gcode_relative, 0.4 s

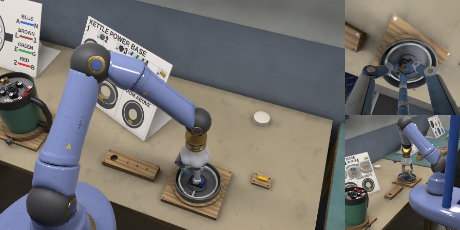R 424 -209 68, 0 0 -100, 10 -100 0, 21, tips 0 -20 146, 15 9 146, -15 11 147. Base. Camera -231 -458 1117, 60 30 -74, 45 -89 1

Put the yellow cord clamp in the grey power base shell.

G91 G1 X0.2 Y0.2 Z2.3 A0.0 B0.0 C0.0 S31.5
M100 (thumb) 0.0 1.5 0.1
M100 (middle) 0.7 -2.4 -0.1
